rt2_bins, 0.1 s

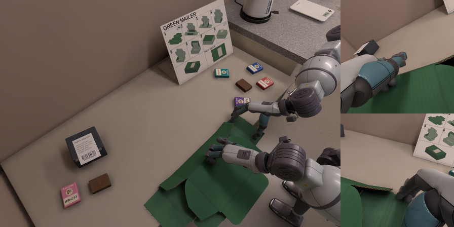R 468 296 825, 6 37 -93, 100 -4 5, 97, tips 24 2 154, 30 118 155, 8 121 154. L 428 509 842, 14 6 -99, -92 -35 -15, 0, tips 83 -118 99, 33 -101 129, 7 -104 138. Base. Camera 352 897 1628, 40 -43 -81, -72 -69 0

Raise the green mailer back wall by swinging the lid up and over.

0 128 128 128 128 128 128 42 128 128 128 128 128 128 128 128 128 124 130 139 128 128 128 255 128 128 128 128 128 128 128 128 128 128 128 128
